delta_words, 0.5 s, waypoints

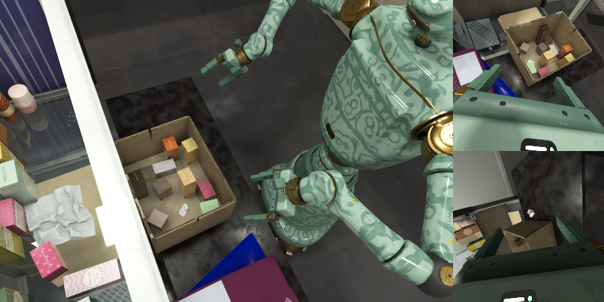R 57 928 854, -73 65 -19, 61 75 24, 110. L 166 821 332, -69 71 13, 18 0 98, 110. Base. Camera 1171, 10 86 50, 99 -11 0

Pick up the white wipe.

R right 0 L right 0 tipaway 0 B545509496
